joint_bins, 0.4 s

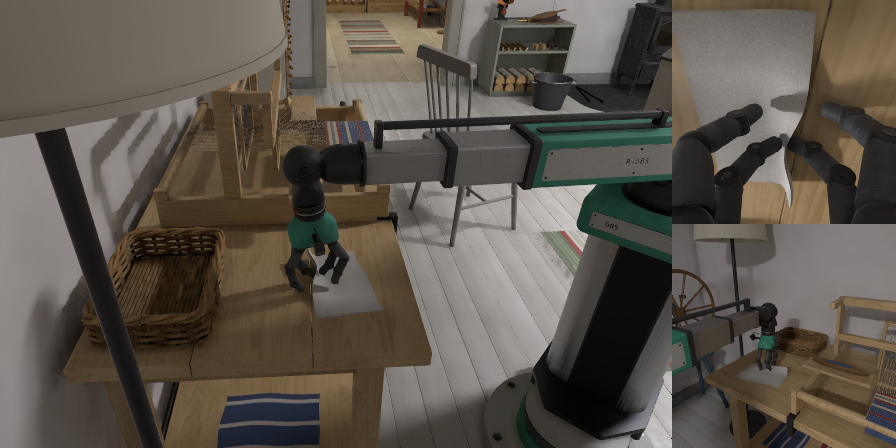R joints 42 125 125 -1 -96 -6, 575 -469 744, -9 6 -99, 81 -57 -10, 53, tips 18 -27 147, 18 42 146, -18 10 147, -18 -10 147. Torso joints 659. Camera 1138 65 1358, -64 -55 -54, -66 75 1

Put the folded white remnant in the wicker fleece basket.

128 128 128 128 128 128 80 128 134 128 128 127 129 128 128 128 128 128 128 128
